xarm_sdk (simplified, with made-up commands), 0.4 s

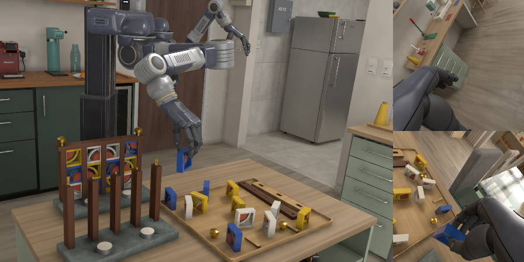R 306 -552 250, -1 1 -100, 94 -34 -1, 15, tips 16 34 125, 23 64 125, 4 64 123, -13 78 122, -26 87 108. L 430 383 444, 0 0 -100, -100 0 0, 96, tips 15 12 123, 21 -106 124, 4 -106 125, -13 -107 122, -28 -104 102. Base. Camera 402 -1561 604, -6 96 -28, 99 9 7
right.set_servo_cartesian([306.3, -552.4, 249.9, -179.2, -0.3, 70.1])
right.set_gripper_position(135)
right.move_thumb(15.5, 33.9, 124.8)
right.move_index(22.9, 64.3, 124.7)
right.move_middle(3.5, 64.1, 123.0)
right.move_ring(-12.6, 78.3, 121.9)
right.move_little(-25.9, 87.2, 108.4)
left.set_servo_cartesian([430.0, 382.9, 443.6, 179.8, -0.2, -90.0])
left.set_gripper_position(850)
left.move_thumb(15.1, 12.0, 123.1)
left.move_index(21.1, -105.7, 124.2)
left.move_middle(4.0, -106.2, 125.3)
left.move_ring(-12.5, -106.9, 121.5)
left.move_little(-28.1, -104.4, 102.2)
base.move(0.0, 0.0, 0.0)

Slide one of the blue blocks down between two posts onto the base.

right.set_servo_cartesian([228.7, -607.8, 272.4, -178.7, -0.3, 59.3])
right.set_gripper_position(6)
right.move_thumb(15.4, 47.8, 120.6)
right.move_index(22.2, 58.0, 122.8)
right.move_middle(3.9, 58.5, 120.7)
right.move_ring(-12.7, 78.1, 121.9)
right.move_little(-25.5, 87.7, 108.2)
left.set_servo_cartesian([430.0, 382.9, 444.2, 179.8, -0.2, -90.0])
left.move_thumb(15.0, 12.0, 123.1)
